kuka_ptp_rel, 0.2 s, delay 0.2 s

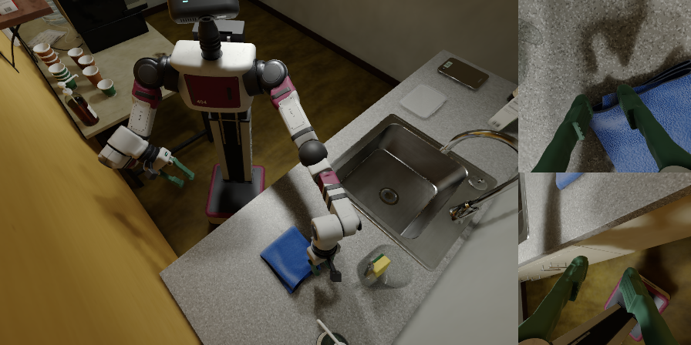R joints 37 21 114 -111 111 41, 401 -68 1076, 14 65 -75, 22 -76 -61, 38. L joints 60 38 33 -158 84 16, 625 390 975, 24 15 -96, 52 -86 -1, 30. Torso joints 793. Camera 786 197 1791, -51 -3 -86, -7 100 1

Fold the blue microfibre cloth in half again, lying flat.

R: PTP_REL {A1 0.00, A2 0.00, A3 -0.06, A4 -0.01, A5 -0.02, A6 -0.05}
L: PTP_REL {A1 0.08, A2 -0.02, A3 -0.18, A4 -0.04, A5 -0.10, A6 -0.04}
